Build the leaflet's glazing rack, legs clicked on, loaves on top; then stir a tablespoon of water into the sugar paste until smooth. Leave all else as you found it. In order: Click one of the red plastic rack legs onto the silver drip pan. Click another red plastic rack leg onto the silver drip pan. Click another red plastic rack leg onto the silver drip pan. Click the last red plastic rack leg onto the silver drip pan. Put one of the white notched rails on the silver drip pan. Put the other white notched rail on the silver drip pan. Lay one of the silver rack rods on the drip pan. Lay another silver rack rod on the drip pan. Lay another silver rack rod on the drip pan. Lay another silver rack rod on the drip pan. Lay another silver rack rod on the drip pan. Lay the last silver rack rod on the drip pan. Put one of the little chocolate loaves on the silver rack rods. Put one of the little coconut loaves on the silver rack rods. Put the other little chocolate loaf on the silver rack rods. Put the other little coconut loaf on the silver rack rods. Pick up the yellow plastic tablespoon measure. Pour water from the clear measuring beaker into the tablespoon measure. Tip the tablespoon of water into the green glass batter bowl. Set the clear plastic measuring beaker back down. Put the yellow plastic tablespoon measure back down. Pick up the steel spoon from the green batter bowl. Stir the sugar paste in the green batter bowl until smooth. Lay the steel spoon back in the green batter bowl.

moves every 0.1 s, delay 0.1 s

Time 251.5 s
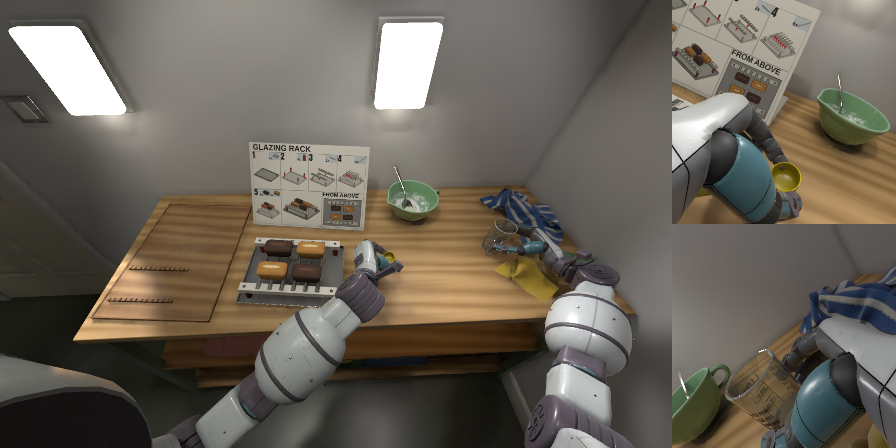C547 R640669387416534542545500589061t521516653i534598655m509597655e604646252 L541662360567564538549500413016t522469653i523418654m509446585e433662245

Rt500500499i500499500m500499500
Rt500506499i500497499m500495499
Rt501512499i499494499m500492499
Rt501515499i499492499m500492499
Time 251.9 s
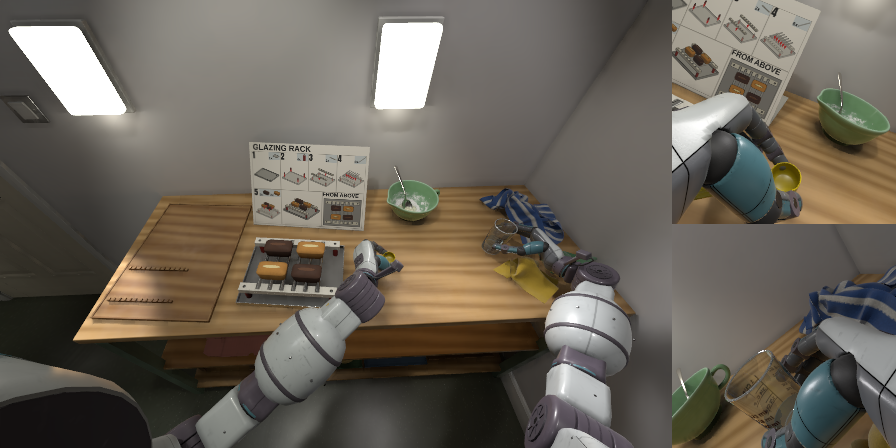C547 R640669387416534542545500589059t521517653i534596655m509596654e604646252 L541662360567564537549500413016t523469653i523418654m509446585e433662245

Rm500493499
Rt501516498i499490499m500492498
hold
R500499500m500492498
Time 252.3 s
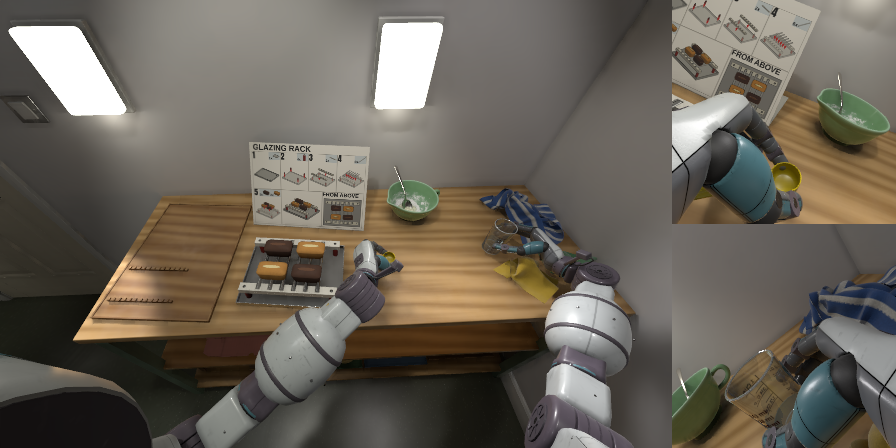C547 R640669387416534542545500589056t521518653i533595655m509594654e604646252 L541662360567564538549500413016t523469653i523418654m509446585e433662245

R500495500
R500489500
R501481500
R501475500
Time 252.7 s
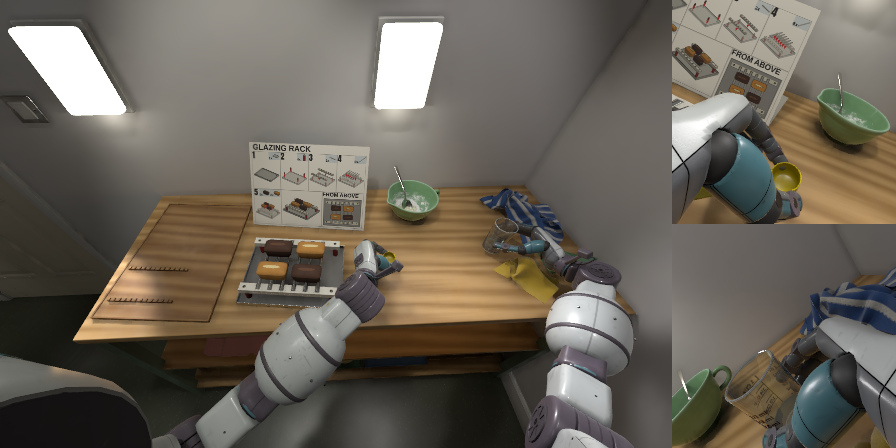C547 R640667387416534542545500589056t521518653i533595655m509594654e604646252 L541662360567564537549500413016t523469653i523418654m509446585e433662245

R500473500
R499475500
R499478500
R499480500
